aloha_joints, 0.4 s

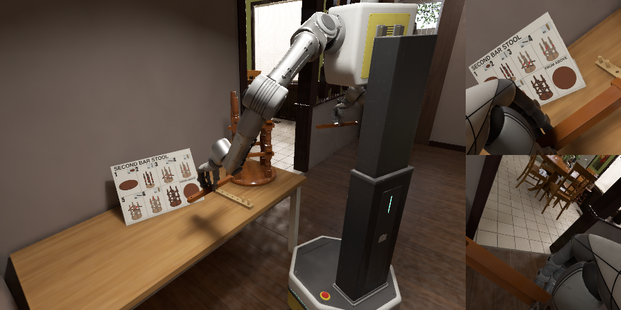R joints 30 66 -95 129 -11 -75 118, 399 -284 927, 0 0 -100, 97 -26 0, 14, tips 16 32 133, 25 62 135, 7 63 135, -11 64 131. L joints -37 59 -19 89 -25 -12 96, 250 611 823, 0 0 -100, -94 -35 0, 14, tips 15 -31 134, 25 -62 135, 7 -62 135, -11 -62 131. Torso joints 935. Base. Camera -745 968 1411, 83 -39 -39, -44 -89 -4
[-0.649, 1.031, -0.335, 1.546, -0.444, -0.208, 1.680, 0.14, 0.015, -0.031, 0.134, 0.025, -0.062, 0.135, 0.007, -0.062, 0.135, -0.011, -0.062, 0.131, 0.522, 1.158, -1.666, 2.248, -0.184, -1.316, 2.052, 0.14, 0.016, 0.032, 0.133, 0.025, 0.062, 0.135, 0.007, 0.063, 0.135, -0.011, 0.064, 0.131, 0.935, 0.000, 0.000, 0.000]

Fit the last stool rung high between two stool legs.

[-0.654, 1.064, -0.335, 1.557, -0.463, -0.145, 1.646, 0.00, 0.015, -0.061, 0.124, 0.022, -0.047, 0.129, 0.006, -0.052, 0.130, -0.011, -0.057, 0.129, 0.544, 1.139, -1.648, 2.243, -0.142, -1.331, 2.038, 0.00, 0.008, 0.058, 0.124, 0.022, 0.047, 0.128, 0.007, 0.057, 0.132, -0.012, 0.060, 0.130, 0.935, 0.000, 0.000, -0.001]
